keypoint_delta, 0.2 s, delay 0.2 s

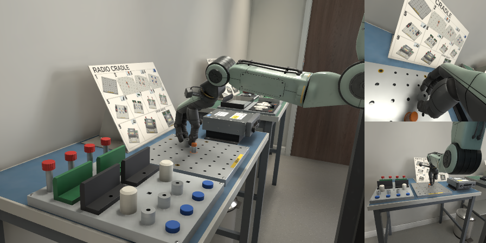R 31 290 922, 0 100 1, -51 -1 86, 26, tips 19 34 149, 31 79 150, 8 79 151, -13 51 67. Base. Camera 1157, 1 24 97, 100 -5 0

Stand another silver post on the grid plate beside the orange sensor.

R496454459506501496495501500t500498500i500501500m500502500r500498510 B500500500
